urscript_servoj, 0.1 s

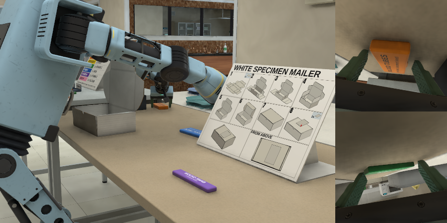R joints 101 12 -122 29 54 -72 -67, 704 -423 17, 26 -80 -54, 95 31 0, 94. L joints 108 13 -121 45 -114 70 -72, 709 307 18, 32 57 -76, -87 50 0, 80. Torso joints 425. Base. Camera -351 -1356 331, 54 82 -17, 83 -55 0
servoj([1.7595, 0.2113, -2.1377, 0.5031, 0.9371, -1.2595, -1.1700]) # right
rq_move(38) # right
servoj([1.8888, 0.2187, -2.1157, 0.7808, -1.9969, 1.2147, -1.2599]) # left
rq_move(69) # left
set_torso([0.425])
set_base([0.000, 0.000, 0.0000])

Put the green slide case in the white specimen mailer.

servoj([1.7605, 0.2125, -2.1380, 0.5064, 0.9367, -1.2606, -1.1684]) # right
rq_move(45) # right
servoj([1.8922, 0.2260, -2.1161, 0.7961, -2.0020, 1.2106, -1.2463]) # left
rq_move(76) # left
